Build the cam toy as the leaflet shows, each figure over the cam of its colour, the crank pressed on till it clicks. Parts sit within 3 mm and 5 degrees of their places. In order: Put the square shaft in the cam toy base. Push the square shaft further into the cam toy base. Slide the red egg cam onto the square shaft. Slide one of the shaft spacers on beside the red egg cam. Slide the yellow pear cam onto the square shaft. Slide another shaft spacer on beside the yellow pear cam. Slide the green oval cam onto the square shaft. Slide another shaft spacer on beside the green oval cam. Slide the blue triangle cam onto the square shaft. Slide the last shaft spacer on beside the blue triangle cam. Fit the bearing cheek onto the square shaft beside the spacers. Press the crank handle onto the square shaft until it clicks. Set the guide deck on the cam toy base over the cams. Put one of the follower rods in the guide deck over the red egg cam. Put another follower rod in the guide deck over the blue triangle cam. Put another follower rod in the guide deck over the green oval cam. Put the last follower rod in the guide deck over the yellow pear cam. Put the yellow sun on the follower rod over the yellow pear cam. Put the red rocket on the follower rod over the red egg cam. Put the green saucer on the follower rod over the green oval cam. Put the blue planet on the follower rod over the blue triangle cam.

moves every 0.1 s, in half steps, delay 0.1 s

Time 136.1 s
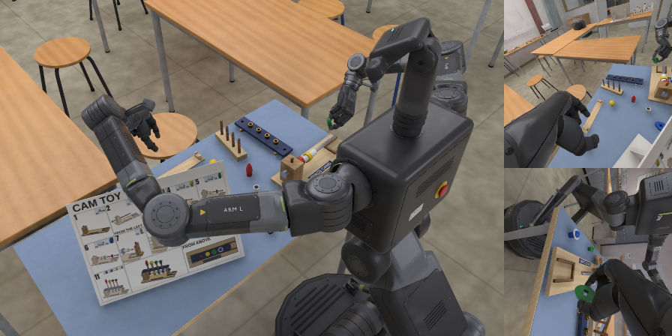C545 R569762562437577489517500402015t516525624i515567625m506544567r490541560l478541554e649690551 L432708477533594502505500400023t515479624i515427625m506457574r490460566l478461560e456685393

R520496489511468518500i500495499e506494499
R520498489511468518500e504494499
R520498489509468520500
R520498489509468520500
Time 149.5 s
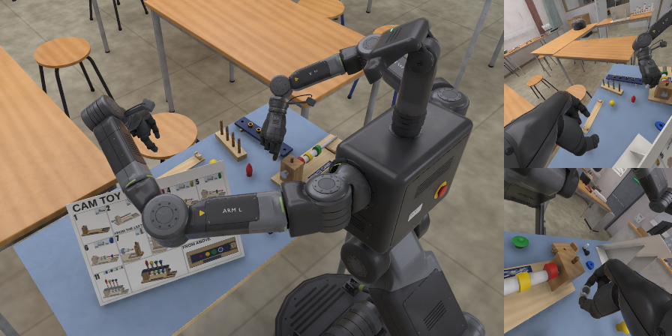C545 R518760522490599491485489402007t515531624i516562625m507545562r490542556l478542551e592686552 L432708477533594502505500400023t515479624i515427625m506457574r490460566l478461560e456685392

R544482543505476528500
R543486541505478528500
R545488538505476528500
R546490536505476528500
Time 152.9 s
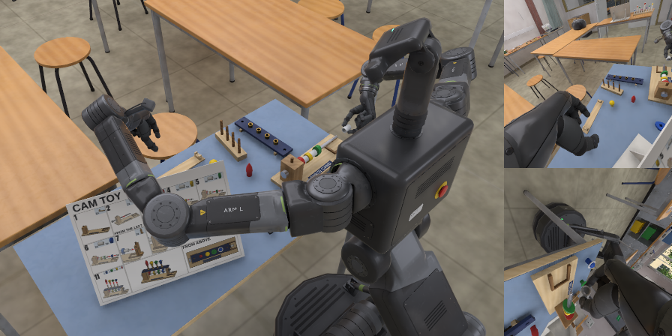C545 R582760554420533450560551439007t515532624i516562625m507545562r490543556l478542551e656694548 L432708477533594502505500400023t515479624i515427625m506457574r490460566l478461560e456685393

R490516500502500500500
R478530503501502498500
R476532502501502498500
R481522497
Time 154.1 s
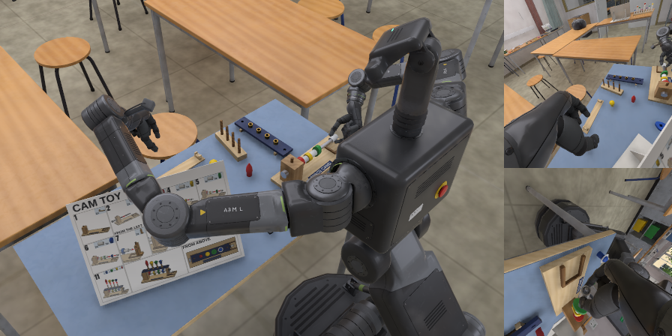C545 R571766548420535451560551439007t515532624i516562625m507545562r490543556l478542551e650697550 L432708477533594502505500400023t515479624i515427625m506457574r490460566l478461560e456685393

R493498489
hold
Rt502511497i501491498
hold
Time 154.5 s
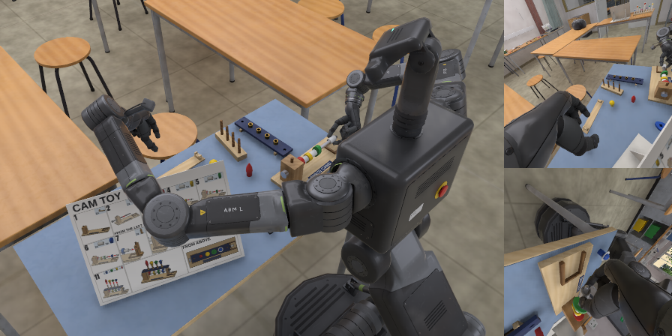C545 R569766547420535451560551439007t515532624i516562625m507545562r490543556l478542551e649697550 L432708477533594502505500400023t515479624i515427625m506457574r490460566l478461560e456685393

hold
R483498480502500500500
R462498462504500501500
R451496454
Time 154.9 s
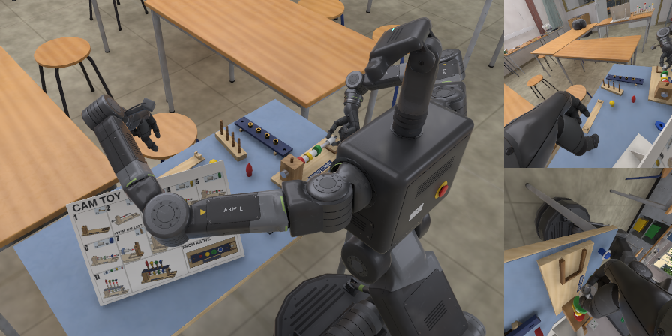C545 R567766544420535451561552439006t515532624i515563626m507545562r490543556l478542551e649697550 L432708477533594502505500400023t515479624i515427625m506457574r490460566l478461560e456685393

R456496457502502501500
R469498469i502489496
R483498480502500500500
hold
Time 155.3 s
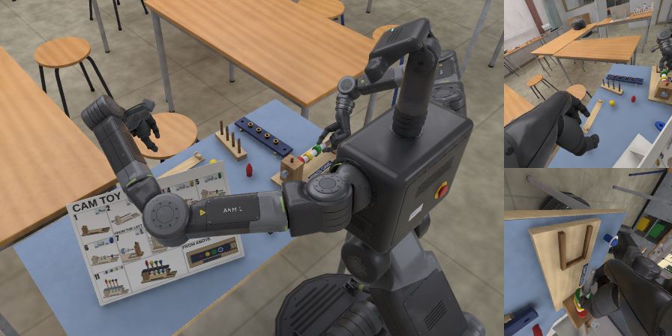C545 R559766537420536452560553440006t515532624i515563625m507545562r490543556l478542551e646698551 L432708477533594502505500400023t515479624i515427625m506457574r490460566l478461560e456685393

R499498496
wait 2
Rt500505499i500495499
Rt501500500i500499500
Rt500499500i500501500
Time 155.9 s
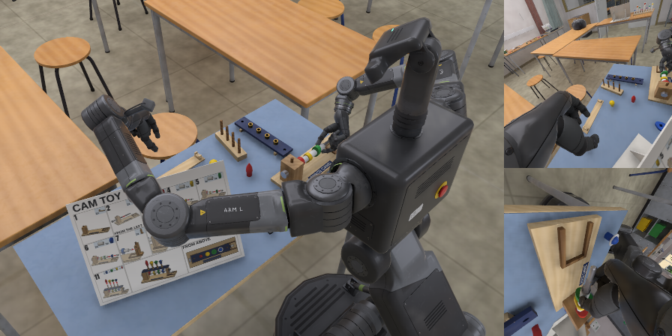C545 R558766536420536452560553440007t515532624i515563625m507545562r490543556l478542551e646698551 L432708477533594502505500400023t515479624i515427625m506457574r490460566l478461560e456685393

Rt500498500i500501500
Rt500498500i500502500
Rt500498500i500503500
Rt500491500i500508500m500499504r500498503l500499503
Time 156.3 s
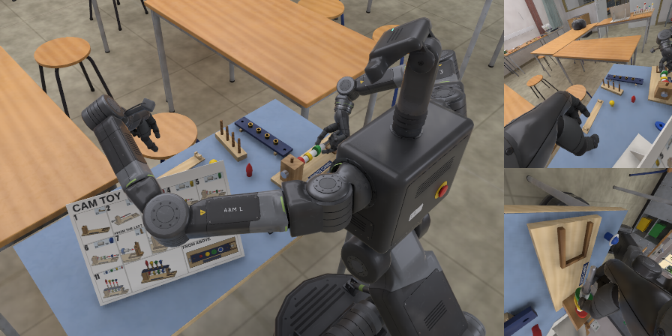C545 R558766536420536452560553440011t515529624i515565625m507545562r490543556l478542551e646698551 L432708477533594502505500400023t515479624i515427625m506457574r490460566l478461560e456685393

Rt500486500i500513500m500499506r500497504
Rt500485500i500513500m500500506r500498507l501498506
Ri500509500m500500506l501499503
Rm500500506r500500504l500500502
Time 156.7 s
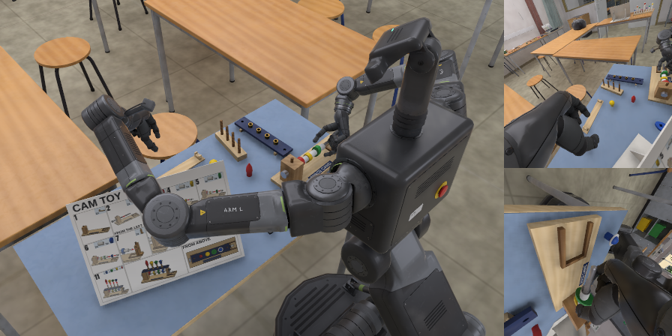C545 R558766536420536452560553440031t515515624i515579626m507544568r490540562l479540555e646698551 L432708477533594502505500400023t515479624i515427625m506457574r490460566l478461560e456685393

Rl500500502
Rr500500502
Rr500500502
Rl500500502
hold
R512484497
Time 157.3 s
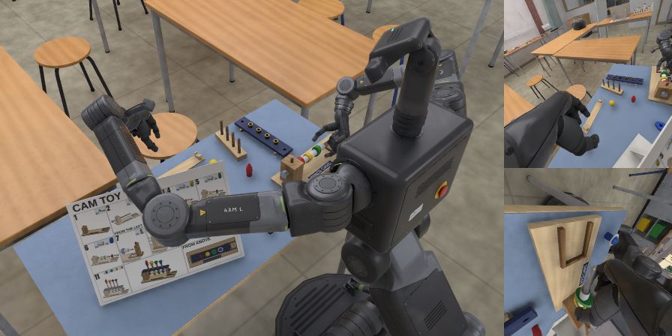C545 R558766536420536452560553440036t515512624i515581626m507544574r490540566l478539558e646698551 L432708477533594502505500400023t515479624i515427625m506457574r490460566l478461560e456685393

R527460491
R530444486503496503500
R518446483508488508500
R499456480512482514500
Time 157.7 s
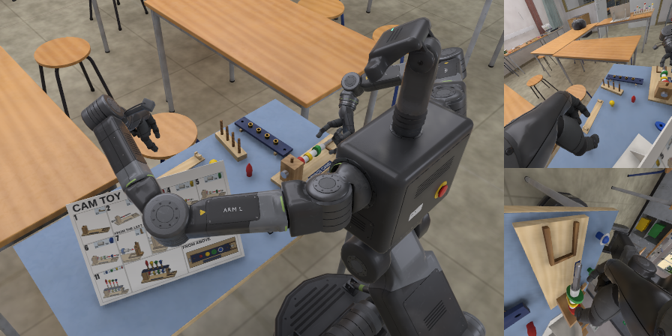C545 R562760535420536452560554441036t515512624i515581626m507544574r490540566l478540559e651695550 L432708477533594502505500400023t515479624i515427625m506457574r490460566l478461560e456685393

R480462478515478519500
R471466476517474520500
R468466473520472522500e480490509
R468466473520472522500e478490510
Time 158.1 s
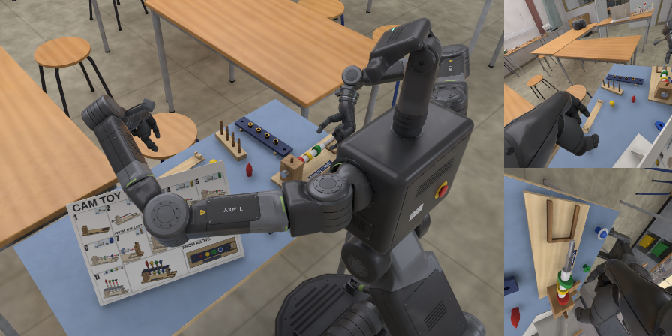C545 R559752530424532443561567457036t515512624i515581626m507544574r490540566l478540559e651692550 L432708477533594502505500400023t515479624i515427625m506457574r490460566l478461560e456685393

R469466475520474522500e478490510
R469466475517474520500
R469466475517474520500
R469466475519474520500
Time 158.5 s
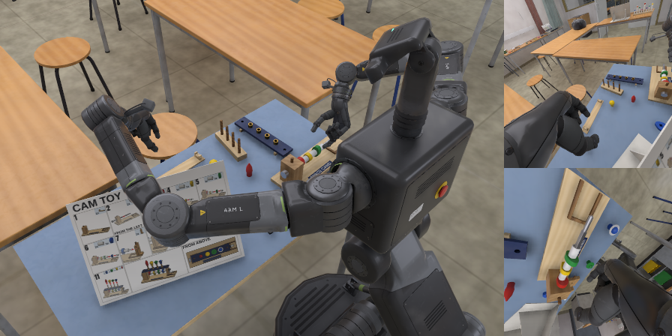C545 R553745524432530433556580479036t515512624i515581626m507544574r490540566l478540559e647690552 L432708477533594502505500400023t515479624i515427625m506457574r490460566l478461560e456685393

R471466474520472522500
R473466476518472522500
R473466476516472521500
R471468476517474520500
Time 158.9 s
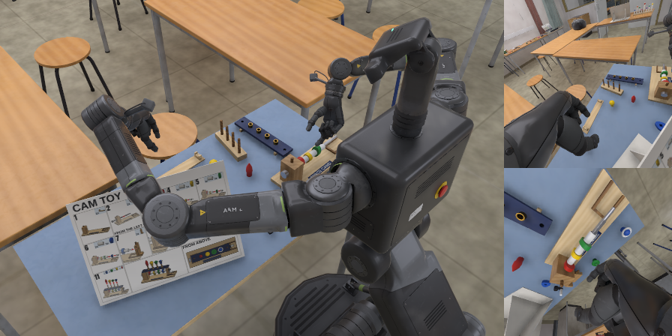C545 R547738519441530425545589500036t515512624i515581626m507544574r490540566l478540559e641689554 L432708477533594502505500400023t515479624i515427625m506457574r490460566l478461560e456685393

R471466474518474522500
R471466476516472523500
R472468478516472521500
R471472476516472521500
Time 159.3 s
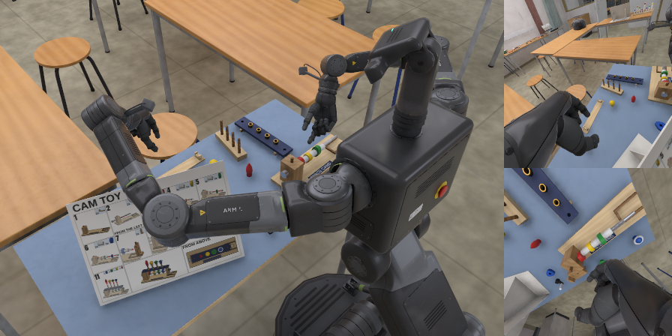C545 R541732514452531418529594519036t515512624i515581626m507544574r490540566l478540559e635688555 L432708477533594502505500400023t515479624i515427625m506457574r490460566l478461560e456685393

R471478476516472521500e462490505
R474486478516472521500e466492504
R474494478517472520500
R476500477516472523500
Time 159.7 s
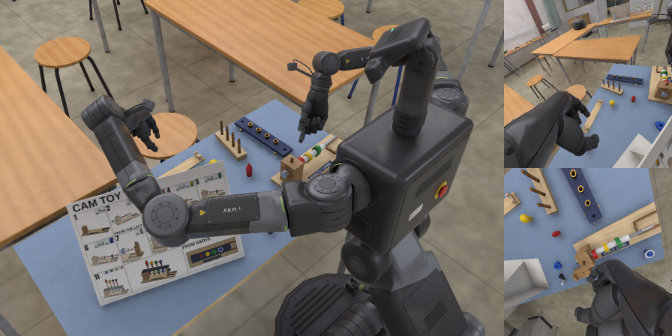C545 R535728509465535413509594534036t515512624i515581626m507544574r490540566l478540559e628686557 L432708477533594502505500400023t515479624i515427625m506457574r490460566l478461560e456685393

R474506478516472523500
R474510480516472521500
R476514479516472521500
R476518477516474521500
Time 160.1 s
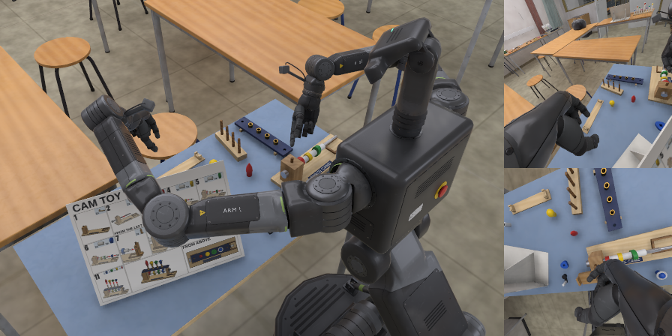C545 R530729505478541411487589544036t515512624i515581626m507544574r490540566l478540559e620688557 L432708477533594502505500400023t515479624i515427625m506457574r490460566l478461560e456685393

R476524477516474521500
R476526477516472523500
R476528479516472523500
R478530477516472521500
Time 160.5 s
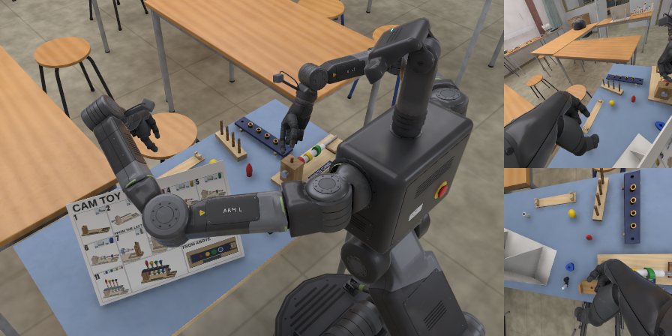C545 R525735500489548413464580549036t515512624i515581626m507544574r490540566l478540559e614691556 L432708477533594502505500400023t515479624i515427625m506457574r490460566l478461560e456685392

R480532476517472520500
R478532479516474523500
R480532478516474523500e476512494
R480530478516474523500
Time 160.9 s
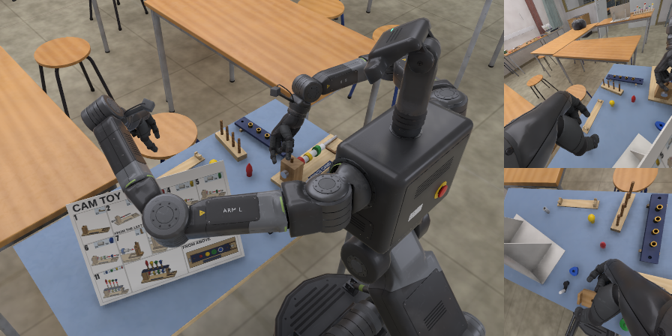C545 R520742496498557418443567548036t515512624i515581626m507544574r490540566l478540559e608695555 L432708477533594502505500400023t515479624i515427625m506457574r490460566l478461560e456685392

R478528479516472523500
R478532479516472521500
R478530479517474520500
R478530479518474522500
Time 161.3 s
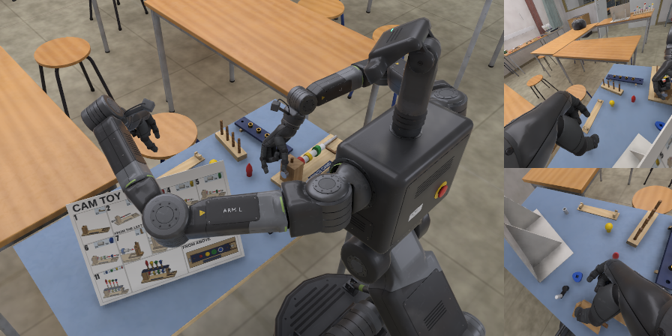C545 R516749492505566425424551541036t515512624i515581626m507544574r490540566l478540559e602698553 L432708477533594502505500400023t515479624i515427625m506457574r490460566l478461560e456685392

R480528476516474523500
R480528476516474523500
R480530478516474523500
R480532478516472523500
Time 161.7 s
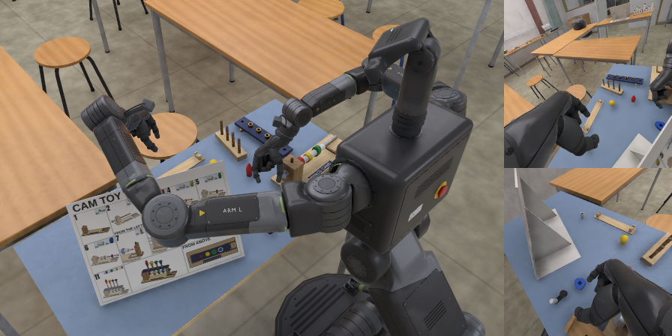C545 R511756488507576435411534530036t515512624i515581626m507544574r490540566l478540559e597702550 L432708477533594502505500400023t515479624i515427625m506457574r490460566l478461560e456685392

R480534478516472523500
R478534479517474525500
R478534477517474525500
R480532476516474523500
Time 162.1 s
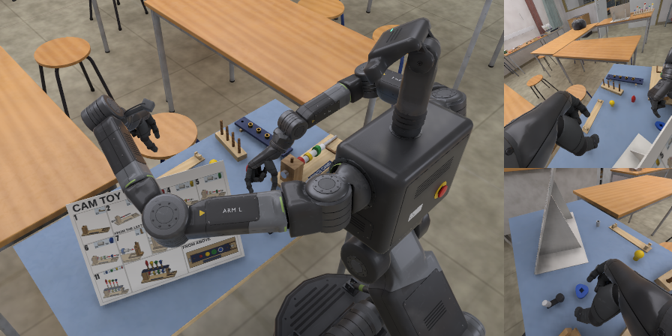C545 R505764484506584446402516514036t515512624i515581626m507544574r490540566l478540559e592706547 L432708477533594502505500400023t515479624i515427625m506457574r490460566l478461560e456685392

R482530478518474522500
R487524483513480519500
hold
hold
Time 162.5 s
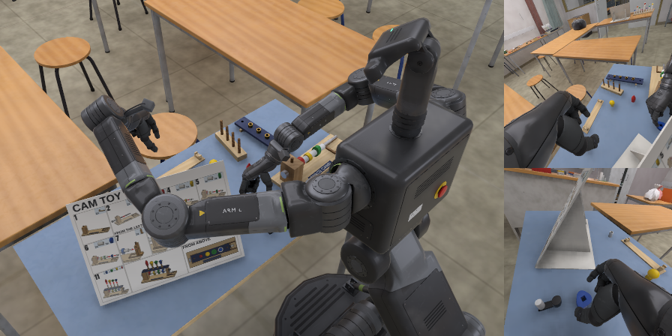C545 R501771479501590456400500497036t515512624i515581626m507544574r490540566l478540559e588710544 L432708477533594502505500400023t515479624i515427625m506457574r490460566l478461560e456685392

hold
R502498500500500500500
hold
R502502500
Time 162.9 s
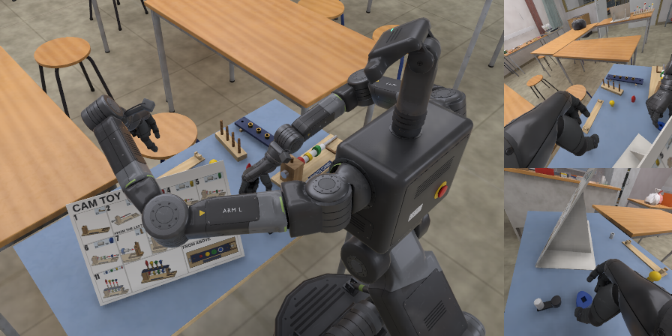C545 R501771479501590457400499496036t515512624i515581626m507544574r490540566l478540559e588710544 L432708477533594502505500400023t515479624i515427625m506457574r490460566l478461560e456685393

R504522501
R506544500
R504546501
R502532501
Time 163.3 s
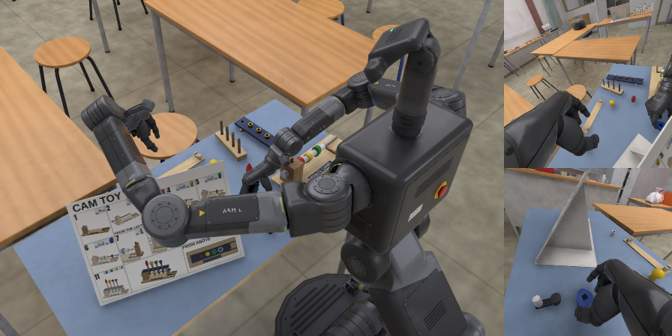C545 R501776479501590457400499496036t515512624i515581626m507544574r490540566l478540559e588713543 L432708477533594502505500400023t515479624i515427625m506457574r490460566l478461560e456685393

R502516500
hold
hold
hold
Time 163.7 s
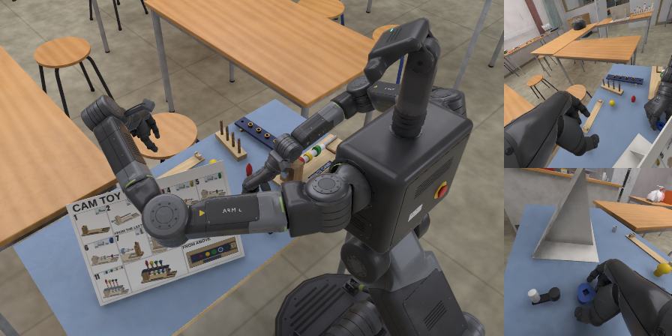C545 R501781480501590457400499496036t515512624i515581626m507544574r490540566l478540559e588715542 L432708477533594502505500400023t515479624i515427625m506457574r490460566l478461560e456685393

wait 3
R504496501
hold
R502498501
hold
hold
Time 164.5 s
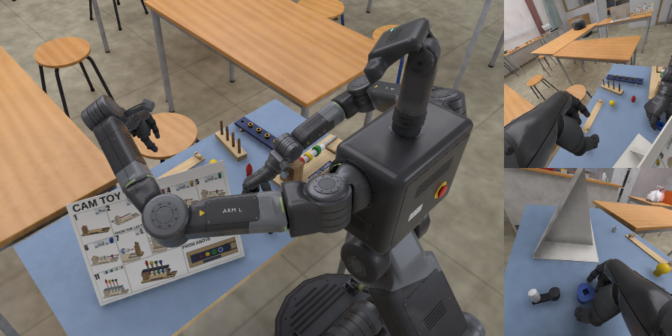C545 R501781480501590457400499496036t515512624i515581626m507544574r490540566l478540559e588715542 L432708477533594502505500400023t515479624i515427625m506457574r490460566l478461560e456685393

R501498498t500506500i500495500
Rt500511500i500489500
Rt500512500i500488500
Rt500510500i500489500
Rt500499500i500498500
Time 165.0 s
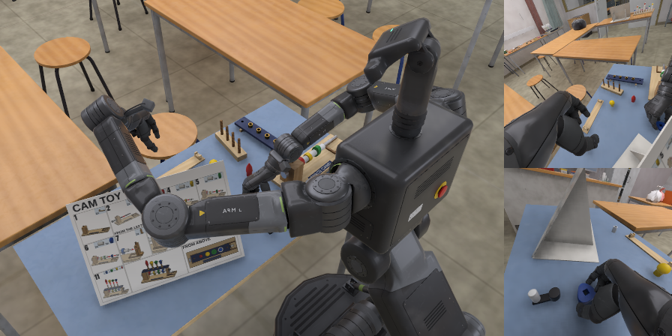C545 R501781480501590457400499496022t515521624i515572626m507544574r490540566l478540559e588715542 L432708477533594502505500400023t515479624i515427625m506457574r490460566l478461560e456685393

Rt500502499i501495498r500500499l501500499
R502496500t500507498i501491497m500500497r500500497l501500498
R504492499t501511498i501489498l501500497
R504480499t501511498i501491498m500500497r500500497
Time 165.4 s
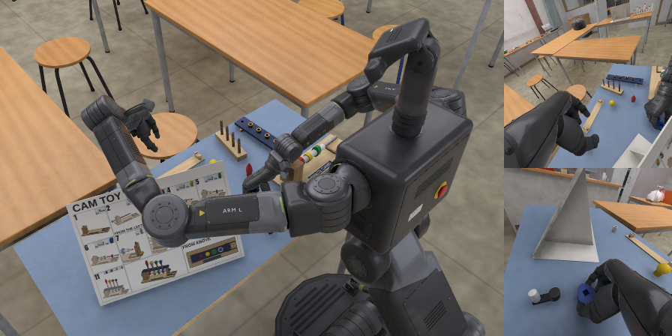C545 R501781480501590457400499496021t515520624i515570625m507544573r490540565l479540559e588715542 L432708477533594502505500400023t515479624i515427625m506457574r490460566l478461560e456685393

R504468499t501512498i501490498m500500497r500500497l500500498
R502454500i501489498m500500497r500500497l500500498
R502450500t501512498m500500497r500500497l500500498
R502464501m500500497r500500497l501501498
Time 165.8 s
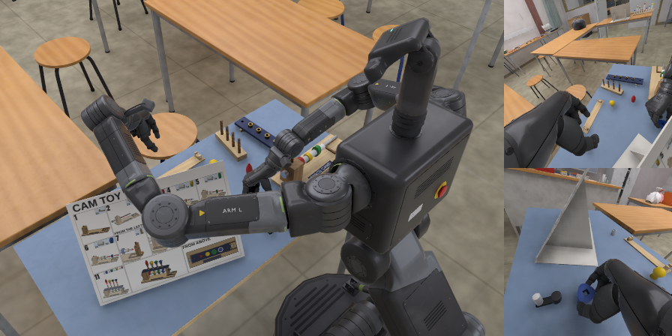C545 R501775479501590457400499496021t515521624i515570625m507544569r490540561l479540555e588712543 L432708477533594502505500400023t515479624i515427625m506457574r490460566l478461560e456685393

hold
Rm500500497r500501497l500501498
hold
hold
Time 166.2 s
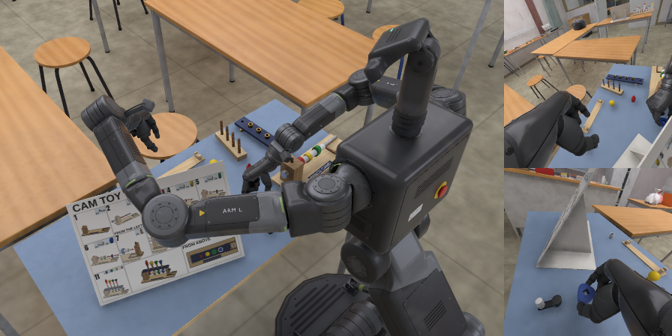C545 R501771480501590457400499496020t515521624i515570625m507544565r491541558l479541553e588710544 L432708477533594502505500400023t515479624i515427625m506457574r490460566l478461560e456685393

R513480511494512493500m500501498r499501499l500501499
R524462523486524485500
R530454530481528480500
R532454527479526481500r500502499l500500499
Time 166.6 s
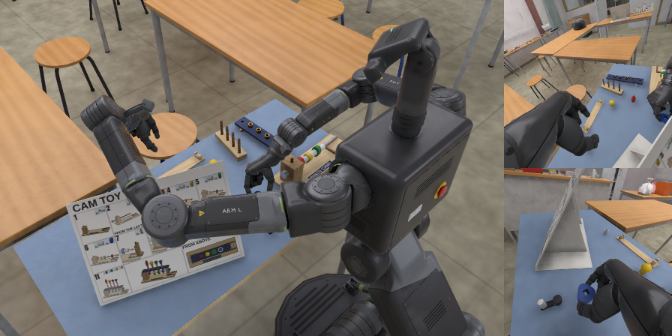C545 R504766482502587451400506507021t515521624i515570625m507545563r490542556l478542551e591709546 L432708477533594502505500400023t515479624i515427625m506457574r490460566l478461560e456685393

R530454528481528480500
R530456528481528480500e532474519
R528454528481526480500e532472519
R529454526481526480500e533474516
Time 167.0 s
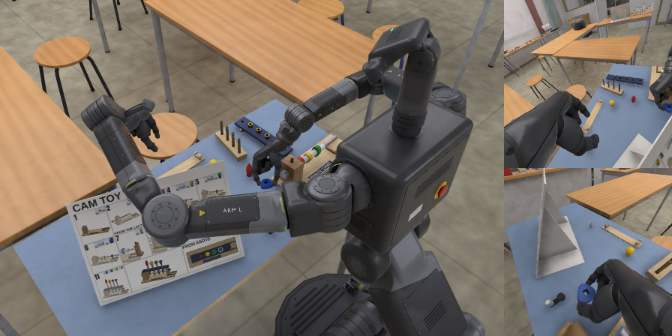C545 R510756488502579438406522524021t515521624i515570625m507545562r490543556l478542551e599704550 L432708477533594502505500400023t515479624i515427625m506457574r490460566l478461560e456685393

R532452527481528480500e537476515
R534454529481528480500e539476515
R534458529481526480500e538478513
R532456527481526482500e538478511
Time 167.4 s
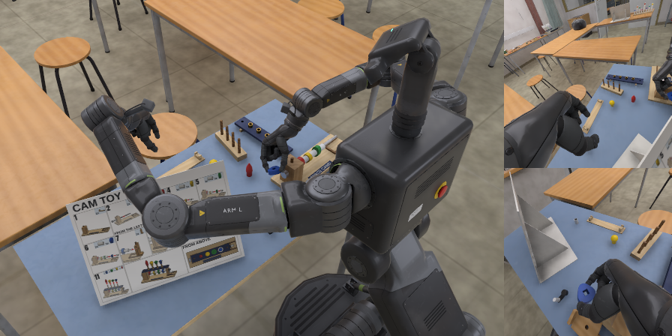C545 R516747493499569428416539538021t515521624i515570625m507545562r490543556l478542551e607699554 L432708477533594502505500400023t515479624i515427625m506457574r490460566l478461560e456685392

R532456527479526481500e539478509
R532458527479526481500
R534462529481526480500
R534468531481526480500
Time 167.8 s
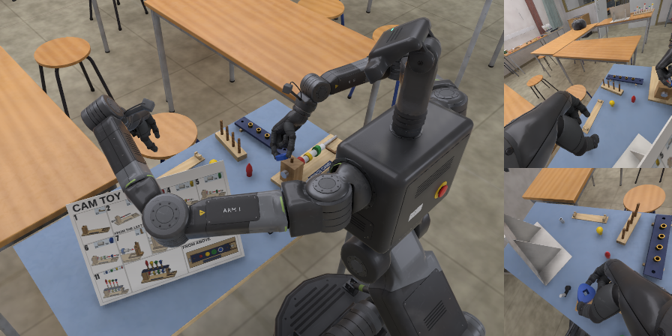C545 R522738498493558419431556546021t515521624i515570625m507545562r490543556l478542551e615695555 L432708477533594502505500400023t515479624i515427625m506457574r490460566l478461560e456685392

R534474531481528482500
R537482532481528482500
R539488531481526480500
R539492531481526480500
